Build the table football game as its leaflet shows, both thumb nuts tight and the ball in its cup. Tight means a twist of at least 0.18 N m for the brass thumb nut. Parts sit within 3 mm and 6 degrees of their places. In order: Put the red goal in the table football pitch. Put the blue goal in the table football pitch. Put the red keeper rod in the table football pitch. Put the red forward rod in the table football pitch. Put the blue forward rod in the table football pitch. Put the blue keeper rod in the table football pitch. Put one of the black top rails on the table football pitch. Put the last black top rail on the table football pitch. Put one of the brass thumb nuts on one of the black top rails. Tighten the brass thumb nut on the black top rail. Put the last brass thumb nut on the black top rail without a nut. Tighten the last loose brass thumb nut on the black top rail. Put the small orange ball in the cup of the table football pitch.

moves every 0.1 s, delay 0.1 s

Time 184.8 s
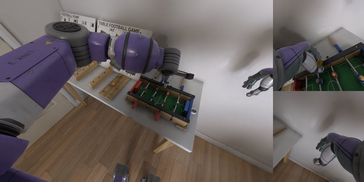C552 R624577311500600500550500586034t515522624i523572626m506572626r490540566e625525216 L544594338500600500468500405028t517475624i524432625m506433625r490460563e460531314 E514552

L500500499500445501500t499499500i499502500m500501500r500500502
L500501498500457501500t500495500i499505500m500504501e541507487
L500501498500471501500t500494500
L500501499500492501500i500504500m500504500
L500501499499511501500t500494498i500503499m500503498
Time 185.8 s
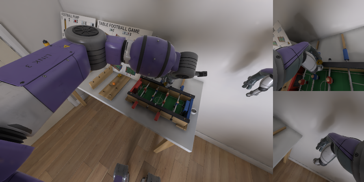C552 R624578311500600500550500586034t515522624i523572626m506572626r490540566e625525216 L544594337499600501490501400016t516469624i524438625m506437624r490460563e467532313 E514552

L500500500499556500500t502474490i497513496e463494502
L500500499499550499500t502477492i497511497m499511496r500500497e475491501
L500500500500544499500t501481493i498510497m500509497
L500500500500539499500t501486496i499507498m501507498
L500499501500531499500t500494499i500503499m500503499r500500501
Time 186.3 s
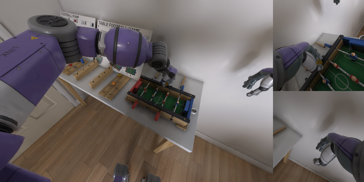C552 R624577311500600500550500586034t515522624i523572626m506572626r490540566e625525215 L544594337499600501414499449016t516469624i524438625m505437625r490460559e450528314 E514552

L500499501499523499500t500501500i500499500m500500499e501505500
L500500500500507500500m499499500
L500500500500489500500t500501500i500498500m500498500
L500501499500475501500t500501500i500498500m500498500e500501500
L500501500500466500500t500503500i500496500m500496500e501516500
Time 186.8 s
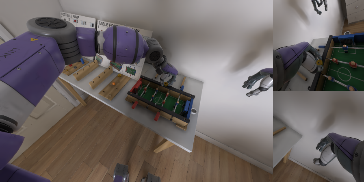C552 R624577311500600500550500586034t515522624i523572626m506572626r490540566e625525216 L544594337500600500404500472021t515471624i524436625m505435625r490460560e450528314 E514552

L500500500500461500500e504526499
L500499501501453500500r500500501
L501499501501447500500m501500500r500500503
L502499500501444500500t500501500i499499500m501500500r500500504
L501500500501442500500r500500504e548507494
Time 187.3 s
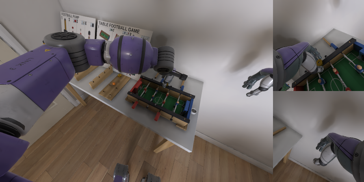C552 R624577311500600500550500586034t515522624i523572626m506572626r490540566e625525216 L544594337500600499450499414027t515474624i524432625m505431625r490460561e456537314 E514552

L500500500501443501500r500500503e552500491
L499500500501445501500
L499500500501458501500
L499500499500471501500
L500500500500486501500
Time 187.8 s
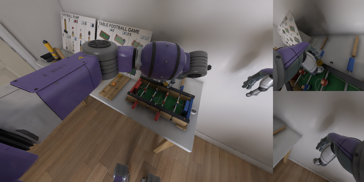C552 R624578311500600500550500586034t515522624i523572626m506572626r490540566e625525216 L544594337501600500541500409028t515475624i523432625m506432625r490460565e478540310 E514552

L500500500500495501500
hold
hold
Lt500497500i500503500m500502500
L500500499t500495500i500505500m500505500
L500501499
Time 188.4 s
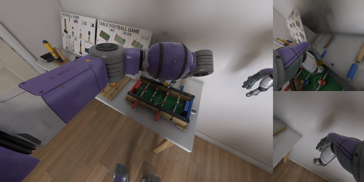C552 R624578311500600500550500586034t515522624i523572626m506572626r490540566e625525216 L544594337500600500553500415028t515475624i523432625m506432625r490460566e482541308 E514552

L500501499t500498500i500502500m500502500
Lt501486496i499507498m500505498r500500499
Lt502475491i498512496m500510495r500500497
L500500500500502500500t502473489i498514495m500512494e499497501
L500500500500508500500t502474490i498515495m499512495r500500497e492494504
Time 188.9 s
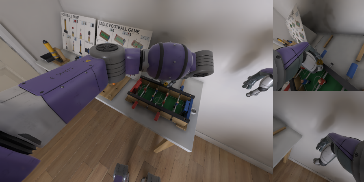C552 R624578311500600500550500586034t515522624i523572626m506572626r490540566e625525216 L544595337500600500553500415017t516469624i523436625m506437624r490460564e482541308 E514552

L500500501500518500500t502475491r500500497
L500500501500534500500t502475490
L500500501500548500500t502479492i498512496m501508497r500500497
L500500500499555500500t502478492m501508497r500499497e451490511
L500500500499556500500
